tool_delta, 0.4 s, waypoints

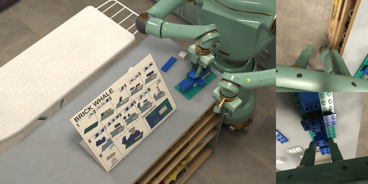R 150 1242 912, -25 95 -20, 66 1 -75, 30. L 259 1264 719, 1 100 0, -65 0 76, 48. Base. Camera 2179, -7 83 55, 100 8 0

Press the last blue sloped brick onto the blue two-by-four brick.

R504500509500500501470 L499500499 B500500500
